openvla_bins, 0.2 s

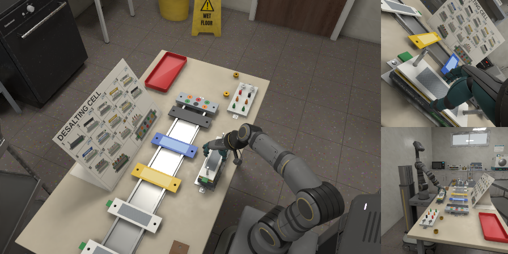R 93 114 1125, 1 61 80, -92 -31 25, 51, tips 13 7 105, 18 71 105, 4 71 106. Base. Camera 1033, 0 -60 -80

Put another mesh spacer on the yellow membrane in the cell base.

128 128 128 128 128 128 115 128 128 128 128 128 128 128 128 128 128 128 128
